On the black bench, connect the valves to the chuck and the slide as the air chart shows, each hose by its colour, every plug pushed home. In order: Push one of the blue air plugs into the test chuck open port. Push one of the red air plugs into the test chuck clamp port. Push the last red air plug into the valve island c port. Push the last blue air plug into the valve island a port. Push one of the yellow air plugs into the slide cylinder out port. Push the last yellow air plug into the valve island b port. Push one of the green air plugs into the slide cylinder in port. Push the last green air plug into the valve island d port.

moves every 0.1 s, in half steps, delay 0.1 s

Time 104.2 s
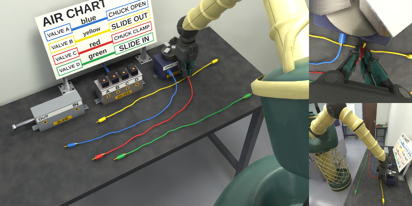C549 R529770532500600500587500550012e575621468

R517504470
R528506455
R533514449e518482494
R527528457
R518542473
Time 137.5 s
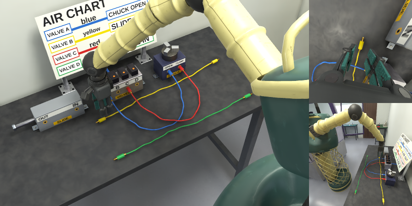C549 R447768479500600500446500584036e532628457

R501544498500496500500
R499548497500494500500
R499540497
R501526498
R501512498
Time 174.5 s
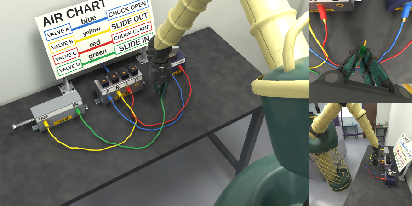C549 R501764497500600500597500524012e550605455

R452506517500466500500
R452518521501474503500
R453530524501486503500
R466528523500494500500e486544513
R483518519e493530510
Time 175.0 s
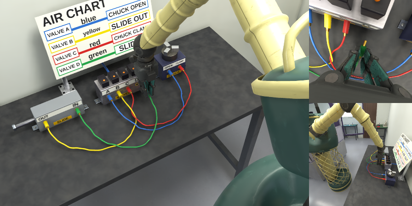C549 R486769503500600500587500549012e546617459

R493508512e498516506
R496504505e498508504
R498502499502500501500
hold
hold
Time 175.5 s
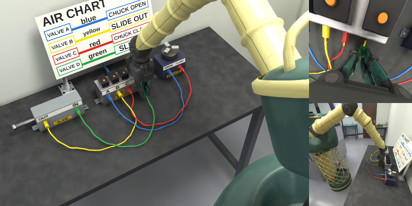C549 R485771505500600500587500550012e545619460

hold
hold
R495500502
R491498507
R488498512
R490498513
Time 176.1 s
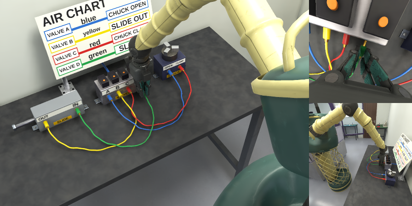C549 R484771506500600500587500550012e545620460

R494498508
hold
hold
hold
R494498508
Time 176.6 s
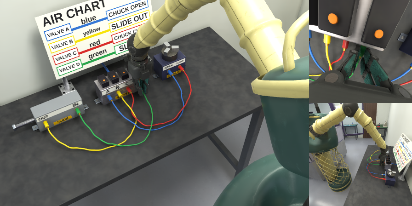C549 R482771508500600500587500550012e544621461

R490498513
R489498515
R491498516
R492498514
hold
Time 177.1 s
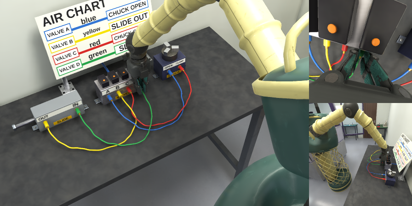C549 R481770510500600499587500550012e544623461

R499500502
R502500496
R502500494
hold
hold
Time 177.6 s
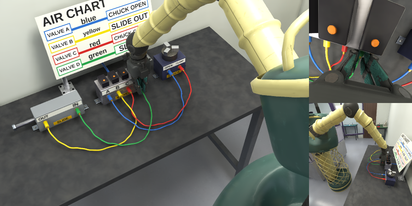C549 R481771510499600500587500550012e544622461

R502498496498500499514
hold
hold
hold
R499500497
hold
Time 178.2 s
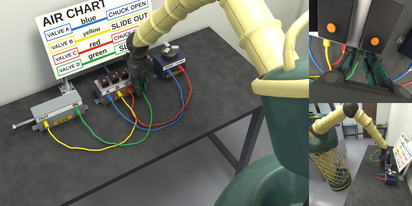C549 R482770510500600500587500550026e544622461

hold
hold
R503480493
R509458484
R516434468
R525422450e531420474
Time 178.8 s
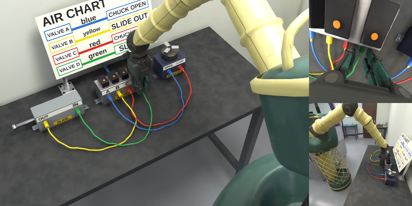C549 R483765507500600500587500550026e547614459

R533420438e536412467
R540426432e535414463
R540436432e533422462
R536448435e528434464
R531462448e521450470
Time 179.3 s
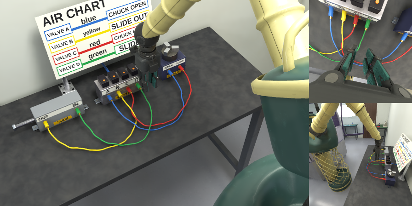C549 R493745490499600500587501550026e556591449

R523474462e516466478
R510488481e508484491
R502496494e503496499
Re499500502
hold
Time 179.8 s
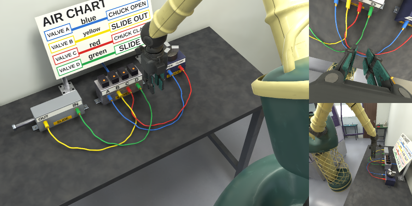C549 R497741484500600500587500550026e558586446

hold
hold
hold
hold
hold
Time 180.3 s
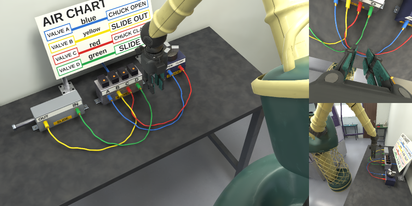C549 R497741484500600500587500550026e558586446

hold
hold
hold
hold
hold
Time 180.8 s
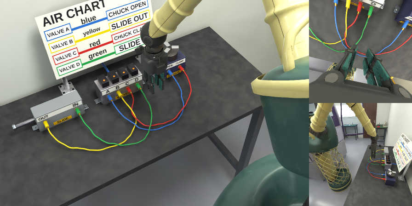C549 R497741484500600500587500550026e558586446

done
